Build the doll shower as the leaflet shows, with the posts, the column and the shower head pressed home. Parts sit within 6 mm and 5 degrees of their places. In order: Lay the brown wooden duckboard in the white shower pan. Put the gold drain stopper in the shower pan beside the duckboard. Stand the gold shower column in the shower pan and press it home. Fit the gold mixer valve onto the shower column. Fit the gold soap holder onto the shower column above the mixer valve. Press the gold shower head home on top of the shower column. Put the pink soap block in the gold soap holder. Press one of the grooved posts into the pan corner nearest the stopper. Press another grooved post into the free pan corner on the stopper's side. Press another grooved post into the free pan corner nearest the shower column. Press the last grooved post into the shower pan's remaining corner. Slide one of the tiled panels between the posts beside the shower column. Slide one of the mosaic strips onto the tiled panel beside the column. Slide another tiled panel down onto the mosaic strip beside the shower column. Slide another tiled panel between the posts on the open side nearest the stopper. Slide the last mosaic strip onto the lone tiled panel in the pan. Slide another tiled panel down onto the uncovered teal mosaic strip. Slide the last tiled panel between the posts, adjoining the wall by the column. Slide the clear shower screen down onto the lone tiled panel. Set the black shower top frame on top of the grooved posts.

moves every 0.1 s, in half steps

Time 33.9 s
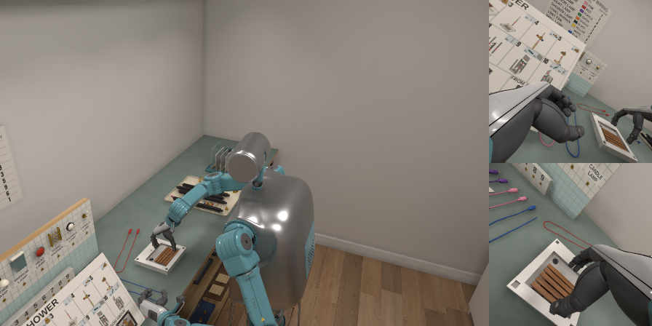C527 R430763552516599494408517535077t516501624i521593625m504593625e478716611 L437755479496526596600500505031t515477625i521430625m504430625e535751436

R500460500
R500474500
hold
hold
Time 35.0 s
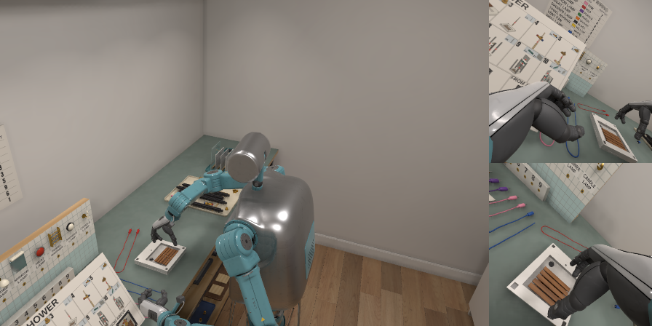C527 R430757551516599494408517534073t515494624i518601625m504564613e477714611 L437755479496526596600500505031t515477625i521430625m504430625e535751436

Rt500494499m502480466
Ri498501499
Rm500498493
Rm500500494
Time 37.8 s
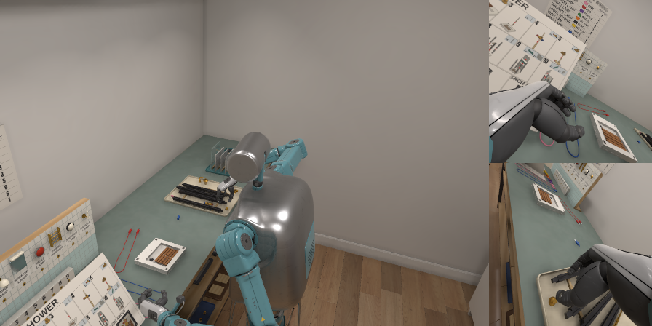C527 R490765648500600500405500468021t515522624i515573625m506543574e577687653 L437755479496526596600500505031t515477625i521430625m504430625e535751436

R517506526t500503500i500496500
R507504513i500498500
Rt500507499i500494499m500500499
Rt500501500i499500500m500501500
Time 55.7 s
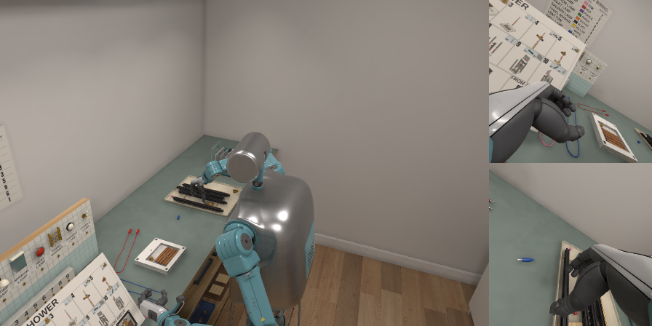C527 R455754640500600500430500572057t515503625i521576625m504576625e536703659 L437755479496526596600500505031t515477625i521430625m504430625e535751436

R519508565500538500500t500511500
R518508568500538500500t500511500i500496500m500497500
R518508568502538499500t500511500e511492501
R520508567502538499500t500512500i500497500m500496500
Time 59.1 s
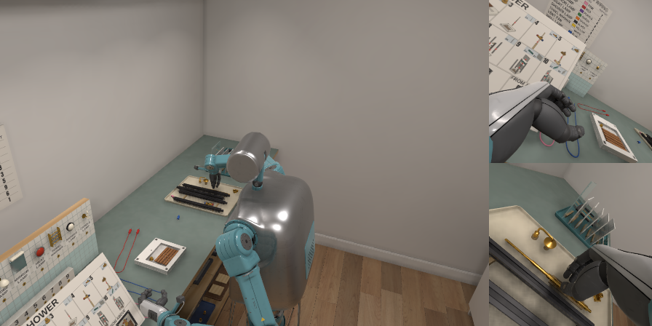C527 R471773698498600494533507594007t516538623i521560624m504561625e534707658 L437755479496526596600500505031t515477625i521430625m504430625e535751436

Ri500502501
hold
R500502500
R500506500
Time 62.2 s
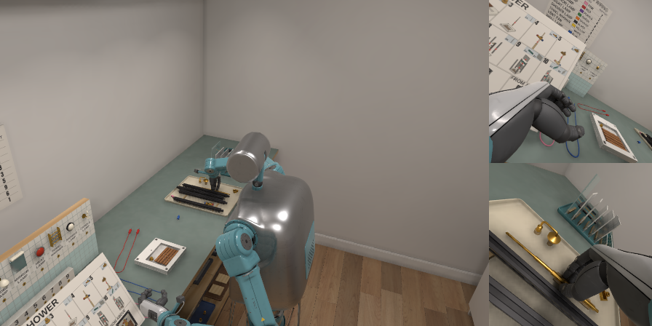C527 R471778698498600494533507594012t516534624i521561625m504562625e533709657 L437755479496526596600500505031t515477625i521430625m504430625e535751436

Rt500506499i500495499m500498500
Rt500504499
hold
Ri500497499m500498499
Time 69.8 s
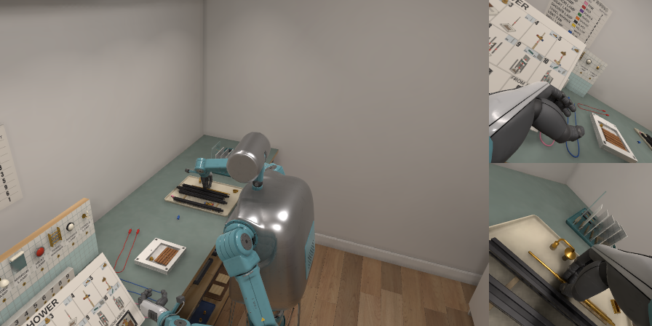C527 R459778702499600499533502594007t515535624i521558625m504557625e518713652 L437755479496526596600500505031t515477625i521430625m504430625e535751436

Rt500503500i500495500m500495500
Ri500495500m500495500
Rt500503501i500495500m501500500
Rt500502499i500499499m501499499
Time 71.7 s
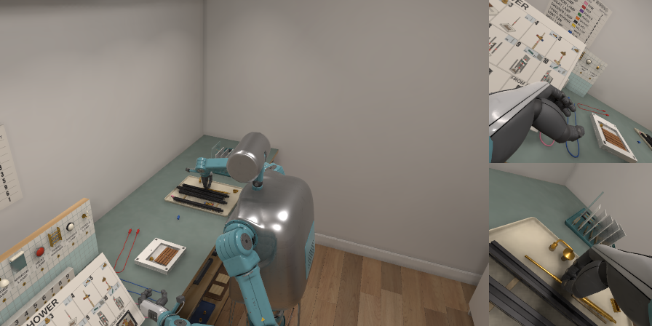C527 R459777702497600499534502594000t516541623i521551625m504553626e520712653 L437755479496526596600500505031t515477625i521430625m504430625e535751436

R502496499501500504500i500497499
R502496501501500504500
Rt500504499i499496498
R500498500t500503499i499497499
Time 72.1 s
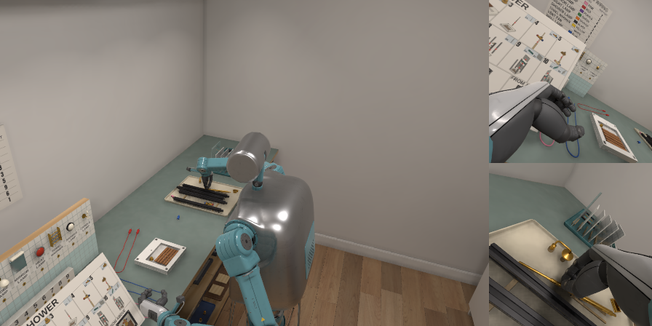C527 R459776702494600500533502594000t516541623i521551625m504550624e522712654 L437755479496526596600500505031t515477625i521430625m504430625e535751436

Rt500504499i499497499
R500500500t501505498i500496498
Rt501506498i500495498m500498500
hold
Rt501504499i500497499m500499500
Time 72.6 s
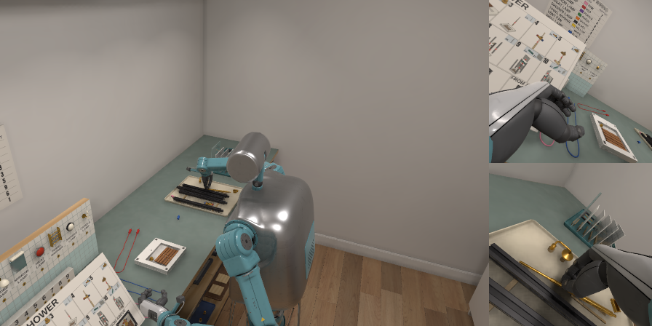C527 R459776702494600500533502594000t515541623i521551625m504549625e522712654 L437755479496526596600500505031t515477625i521430625m504430625e535751436

Rt500502500
hold
R500496500t500502499i499499499m500501500
R500490500499500498500t500501500i500501500m500503500
R500480500499500496500t500493501i500508501m500510501
R498472501498500494500t500494501i500506501m500505501
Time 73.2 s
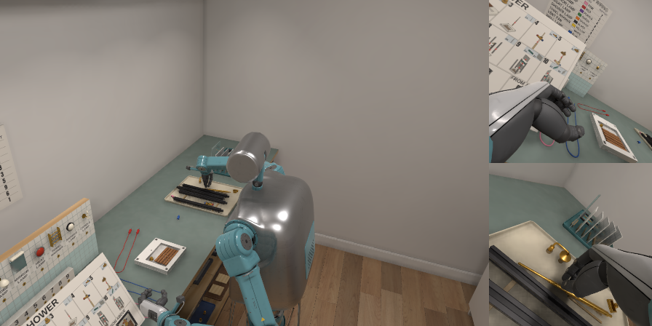C527 R460773702496600500534502594001t515539624i521555625m504555625e522711654 L437755479496526596600500505031t515477625i521430625m504430625e535751436

R498472501498500492500t500492501i500507501m500508501
R498478501t500492500i500508500m500508500
R500486500
R500494500498500499500
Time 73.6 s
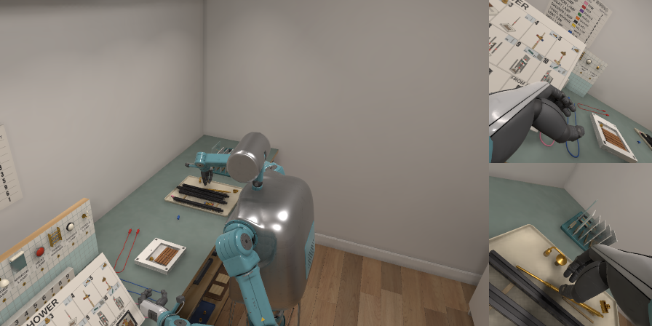C527 R459769702499600499533502594016t515531624i521562625m504562625e520709654 L437755479496526596600500505031t515477625i521430625m504430625e535751436

R500500500
R499502498500500500500
hold
R500500500
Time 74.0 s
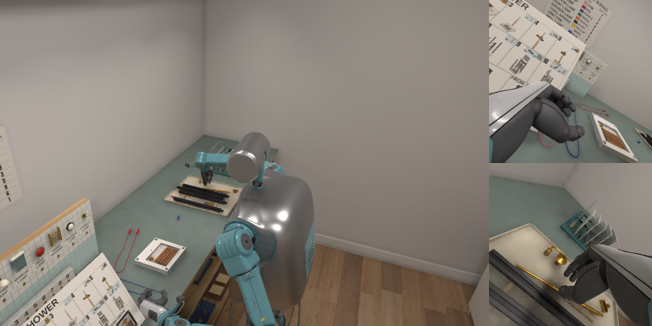C527 R459769702499600498534502594019t515530624i521564625m504564625e520709654 L437755479496526596600500505031t515477625i521430625m504430625e535751436

hold
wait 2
E496500
E477499
E446497
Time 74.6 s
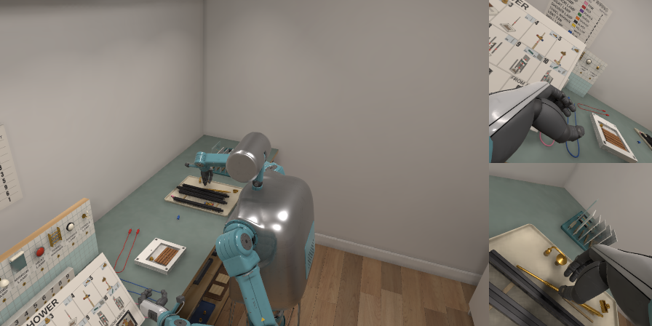C527 R459769702499600498534502594019t515530624i521564625m504564625e520709654 L437755479496526596600500505031t515477625i521430625m504430625e535751436

E415495
E396494
E397494
E416495
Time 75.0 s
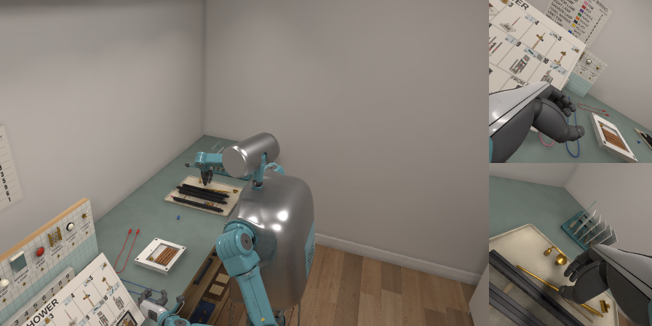C527 R459769702499600498534502594019t515530624i521564625m504564625e520709654 L437755479496526596600500505031t515477625i521430625m504430625e535751436

E449497
hold
hold
hold
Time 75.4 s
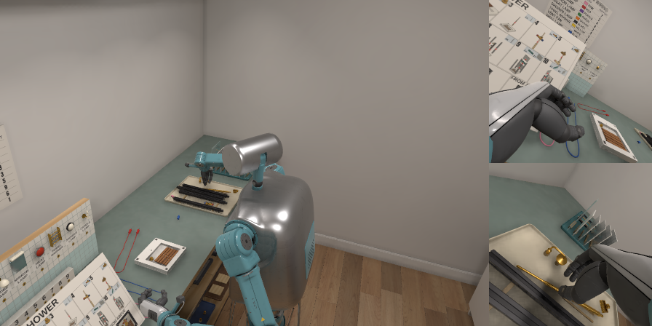C527 R459769702499600498534502594019t515530624i521564625m504564625e520709654 L437755479496526596600500505031t515477625i521430625m504430625e535751436

hold
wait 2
R510502498501496498500
R524504494500494497500i500499500
R539506488500490497500
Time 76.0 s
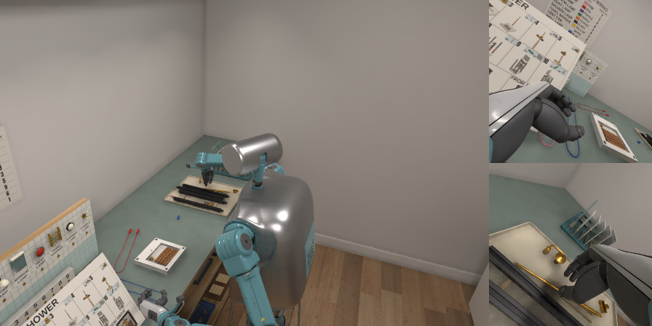C527 R462770701500600499531501595019t515530624i521564625m504564625e523709655 L437755479496526596600500505031t515477625i521430625m504430625e535751436

R547508485501488496500
R551510486500488494500t500504499i500497499m500498499
R549510486500488494500t500501500i500499500m500499500
R535512490500490497500t500503499i500497499
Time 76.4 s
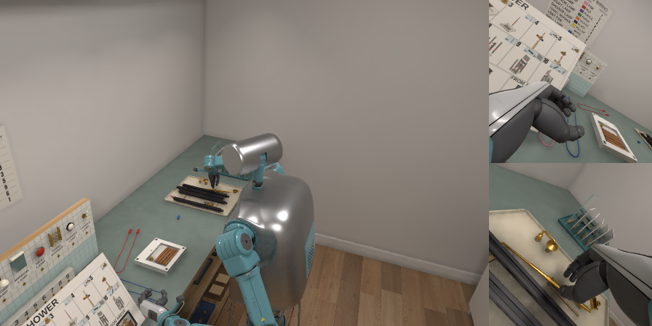C527 R472771698504600499523500597016t515531624i521562625m504563625e535708658 L437755479496526596600500505031t515477625i521430625m504430625e535751436

R521516494t501506499i500496499m500498500
R508514497498498499500t500499500i500501500m500500501
R503510500t500498501m500501500
Rm500501500
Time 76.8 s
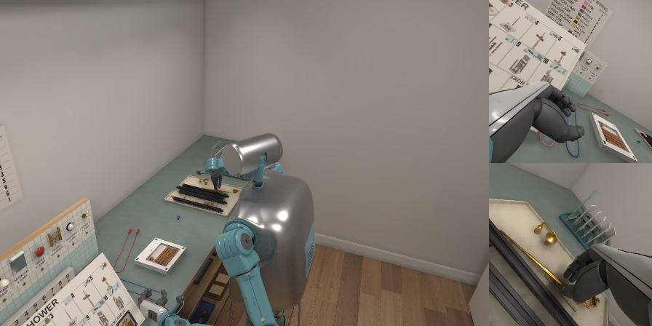C527 R475774697504600499520500598014t515533624i521561625m504563626e538708658 L437755479496526596600500505031t515477625i521430625m504430625e535751436

R500502500
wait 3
R500502500
hold
R500504500
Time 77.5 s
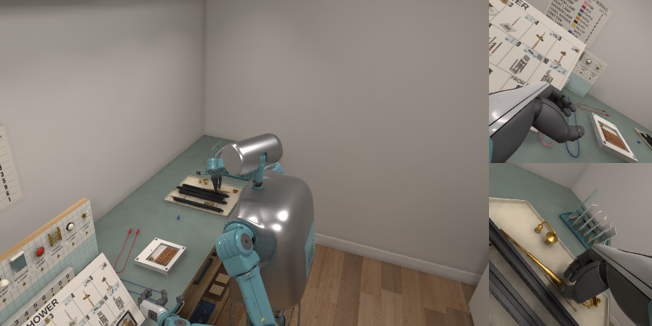C527 R475775697504600499520500598017t515531624i521563625m504563625e538708658 L437755479496526596600500505031t515477625i521430625m504430625e535751436

R500504500
R500506500
hold
R500504500
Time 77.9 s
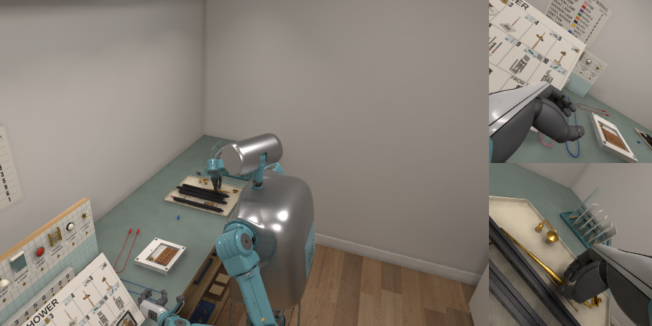C527 R475776697504600499520500598017t515531624i521563625m504563625e537709658 L437755479496526596600500505031t515477625i521430625m504430625e535751436

R500504500
R500506500
R500506500
hold
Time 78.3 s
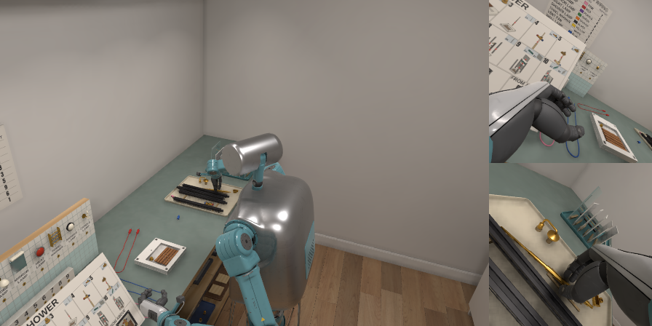C527 R475777697504600499520500598017t515531624i521563625m504563625e537709658 L437755479496526596600500505031t515477625i521430625m504430625e535751436

R501504498
R501504498
R500504500
R500504500
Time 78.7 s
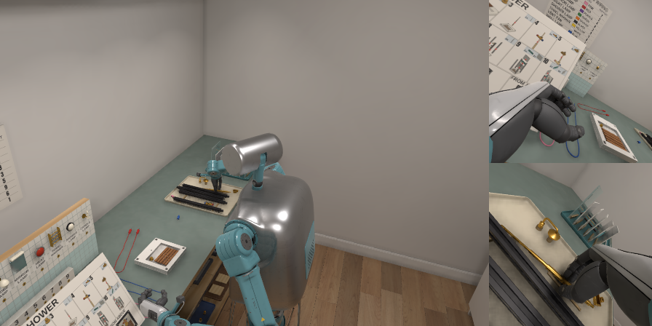C527 R475777697504600499520500598017t515531624i521563625m504563625e537709658 L437755479496526596600500505031t515477625i521430625m504430625e535751436

R500506500
hold
hold
hold
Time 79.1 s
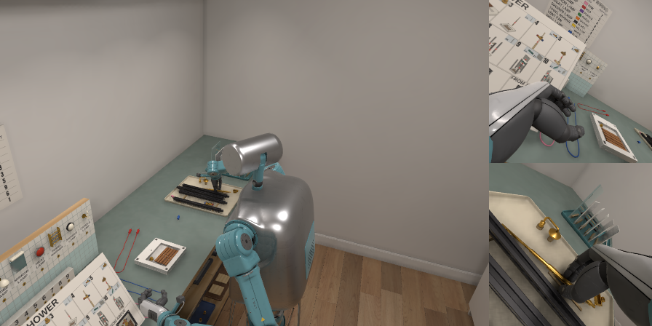C527 R475778697504600499520500598017t515531624i521563625m504563625e537710658 L437755479496526596600500505031t515477625i521430625m504430625e535751436

R500500503494500500500
R500498503490500502500i500498500m500498500
R500500503492500503500t500505499
R500500500496500502500t501508498i500497499m500498499
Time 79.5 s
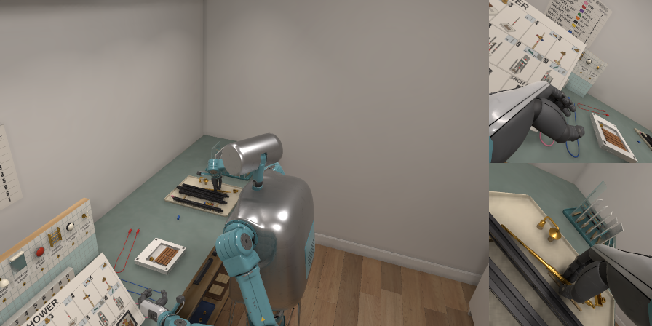C527 R475778697503600494520505598014t515532624i521561625m504561625e537709658 L437755479496526596600500505031t515477625i521430625m504430625e535751436

Rt501509498i500497499m500498499
R500500500t501507498i500496499m500498499
Rt500507498
Ri500496499m500498500
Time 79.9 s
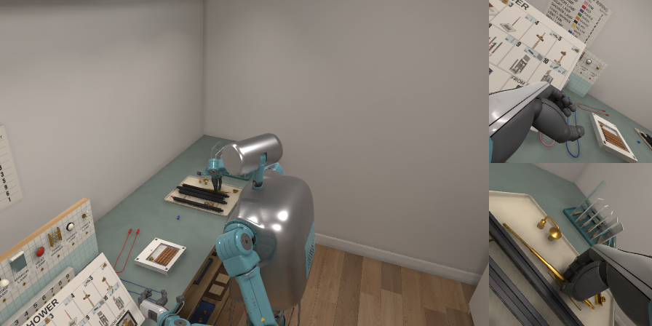C527 R475778697503600493520506598008t516536623i521559624m504560624e537709658 L437755479496526596600500505031t515477625i521430625m504430625e535751436

Rt501508498
Rt501509497i499496498m500499499
Rt501510496i499495498m500499499
Rt501512496i499494498m500497499
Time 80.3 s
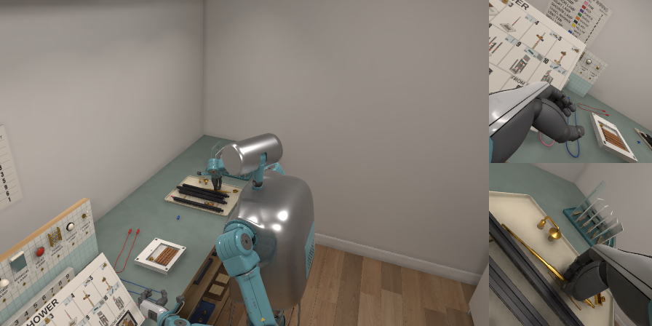C527 R475778697503600494520506598005t516538623i521558624m504559624e537709658 L437755479496526596600500505031t515477625i521430625m504430625e535751436

Rt501510497
Rt501510497i500493498
Rt501511497i500492498m500497499
Rt501512496i500491497m500496498
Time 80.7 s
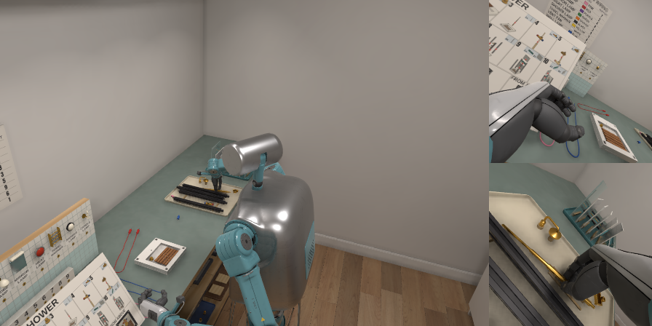C527 R475778697503600493520506598005t516538623i521558624m504558624e537709658 L437755479496526596600500505031t515477625i521430625m504430625e535751436

Rt501514495
Rt501515494i499490496m501494498
Rt501516494i499489496
R502500501t502517493
R500498500t502518493i500488496
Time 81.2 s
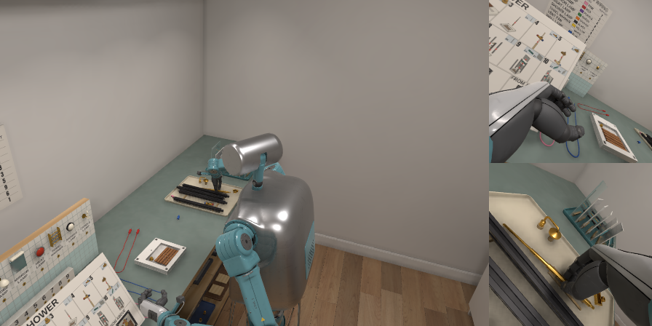C527 R475778697503600493520506598003t516539623i520557624m504557624e538709658 L437755479496526596600500505031t515477625i521430625m504430625e535751436

R500496500t502520492i500487495m500494497
R500492500
R500488500t502521491i499485493m500492496
R500484500
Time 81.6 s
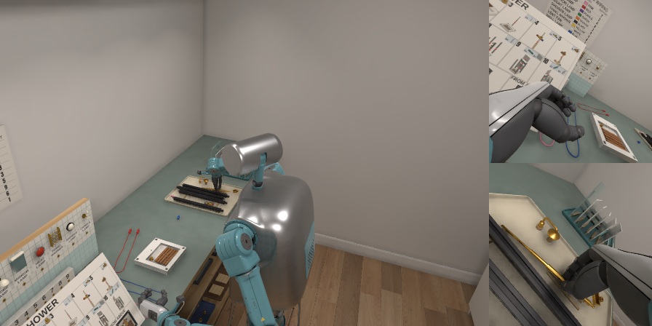C527 R475776697503600494520506598003t516539623i521557625m504557624e538709658 L437755479496526596600500505031t515477625i521430625m504430625e535751436

R499480502
R499476502
R500474500
R500470500e502484504
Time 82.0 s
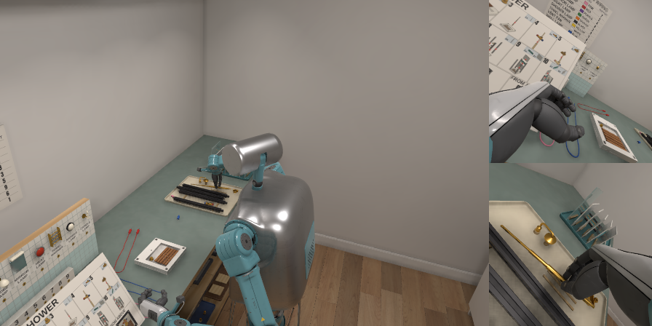C527 R475771697503600494520506598003t515539623i521557624m504557624e539707659 L437755479496526596600500505031t515477625i521430625m504430625e535751436

R500468500
R500470500
R500474500
R500478500
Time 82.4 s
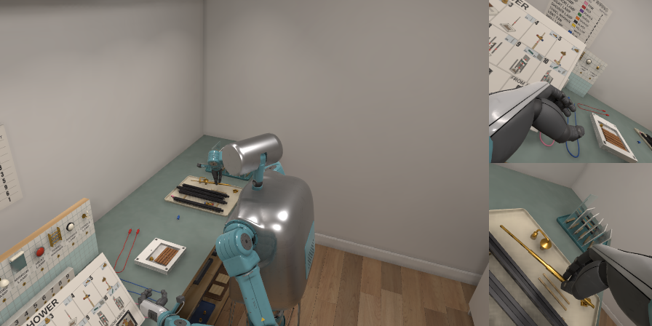C527 R475765697503600494520506598002t515539623i521556624m504557624e540704659 L437755479496526596600500505031t515477625i521430625m504430625e535751436

R500486500
R498492499
Rt502520492i499487495m500493497
Rt501515495i499491497m500495498
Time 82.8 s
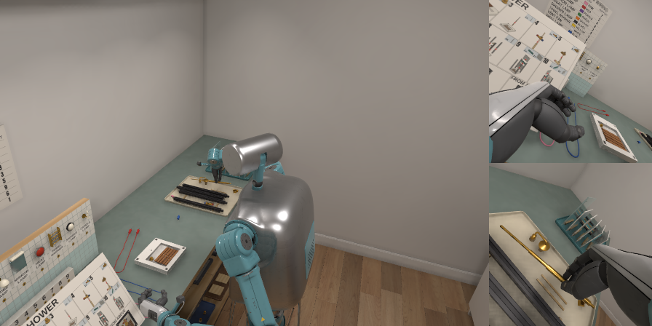C527 R475763697503600494520506598000t516541623i521555624m504556624e540704659 L437755479496526596600500505031t515477625i521430625m504430625e535751436

R500500500t501509497i500495499m500498500
Rt502506498i500495498m500500501
Rt500494503i501502502m500502503
Rt500497503i500499501m500498502
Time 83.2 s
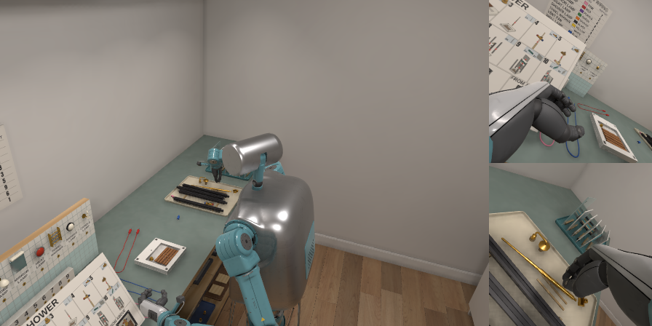C527 R475763697503600494520506598000t515544622i521554624m504553624e540704659 L437755479496526596600500505031t515477625i521430625m504430625e535751436

hold
Rt500502501i500495500m500496500
Rt501508497i500495498m500497498
Rt502518493i499488495m500494497
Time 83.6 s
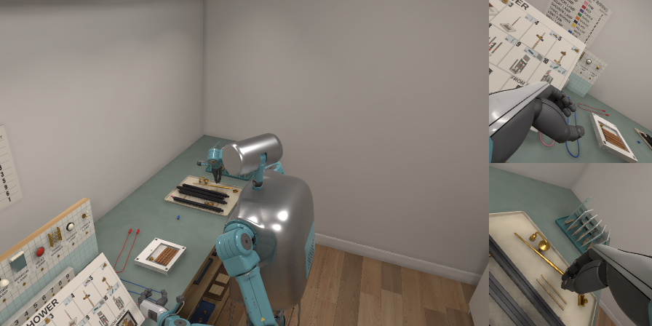C527 R475763697503600494520506598000t515542625i521553626m504551625e540704659 L437755479496526596600500505031t515477625i521430625m504430625e535751436

Rt504527487i498483492m501491495
Rm501492496
Rt504523489
hold
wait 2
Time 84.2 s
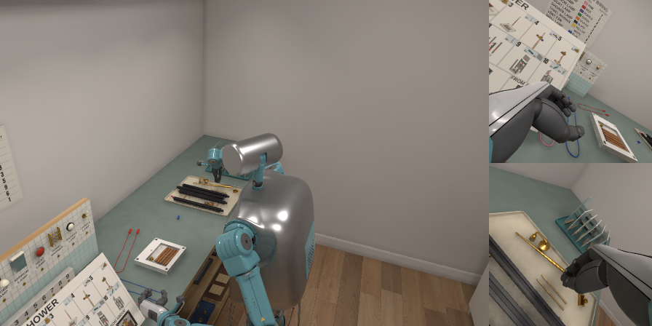C527 R475763697503600494520506598000t515547623i523551625m505549624e540704659 L437755479496526596600500505031t515477625i521430625m504430625e535751436

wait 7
Rt503521490
Rt503518492i497490496
Rt501500500i497508502m501490488
Rt500477505i497532504m501487470
Rt498455503i495547500m502492456
Rt496447499i496542497m502500463
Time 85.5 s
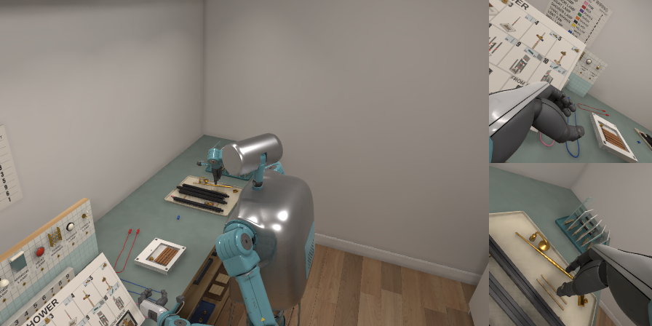C527 R475763697503600494520506598028t515519628i519587629m506538588e540704659 L437755479496526596600500505031t515477625i521430625m504430625e535751436

Rt499462496i495526495m500504480
Rt501478495i497512496
Rm500502497
Rm500502497
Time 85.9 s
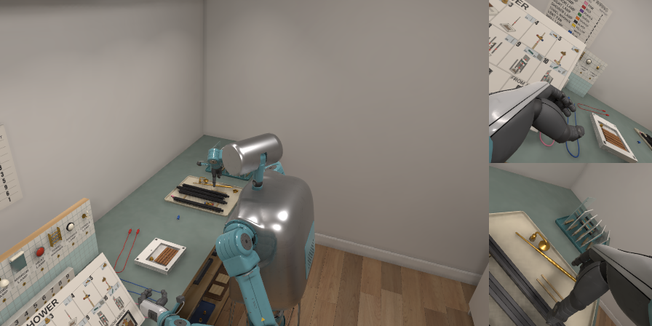C527 R475763697503600494520506598068t515489623i515602625m506542576e540704659 L437755479496526596600500505031t515477625i521430625m504430625e535751436

hold
hold
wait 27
R500502503t501502501i500502499
R501504508502498501500t501509502i500498500
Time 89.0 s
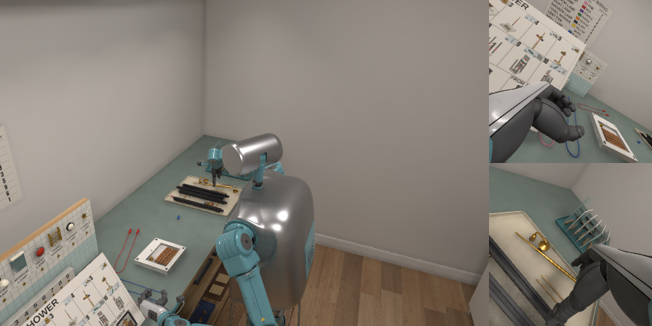C527 R475763698503600494520506598068t515488623i515600625m506543574e540704659 L437755479496526596600500505031t515477625i521430625m504430625e535751436

R500508516502496501500i500496500
R499512523503496503500t500510501i500495500
R499516528504494501500t500510499i500494499
R500518531504494501500t500511493
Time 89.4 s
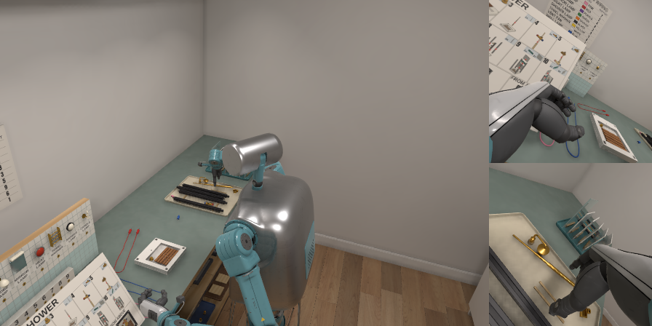C527 R475766703502600496516504599050t516502624i515590627m506543574e540704659 L437755479496526596600500505031t515477625i521430625m504430625e535751436

R500518534505494504500t500511488
R500518534505494504500t500512484i499496491
R501516530506494502500t500510487i500490484
R501514524504494501500t501512493i501490483
